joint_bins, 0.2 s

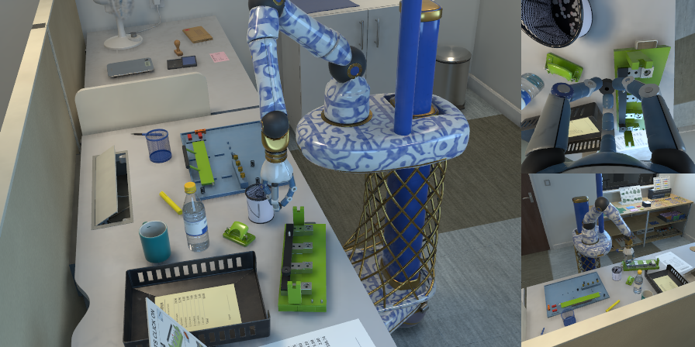R joints -5 43 42 124 -57 33 -38, 348 244 123, 2 1 -100, -61 79 0, 18, tips 0 -18 146, 14 8 146, -15 9 146. Torso joints 593. Base. Camera 635 1588 1106, -15 -83 -54, -97 22 -6

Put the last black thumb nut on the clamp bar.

129 140 142 120 119 140 71 7 128 128 128 129 127 128 127 127 128 128 128 128 128
